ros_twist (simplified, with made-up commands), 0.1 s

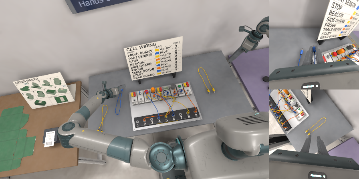R 602 -339 278, 0 30 -95, 71 -68 -21, 26. L 642 426 119, 58 -51 -64, -26 -85 45, 14. Base. Camera 29 250 1163, 47 7 -88, -13 -98 -15

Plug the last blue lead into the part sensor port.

right_twist: {linear: {x: 0.000, y: 0.000, z: 0.000}, angular: {x: 0.00, y: 0.00, z: 0.00}}
right_gripper: {position: 0.026}
left_twist: {linear: {x: -0.016, y: -0.013, z: 0.059}, angular: {x: -0.28, y: 0.49, z: 0.27}}
left_gripper: {position: 0.000}
cmd_vel: {linear: {x: 0.000, y: 0.000}, angular: {z: 0.00}}
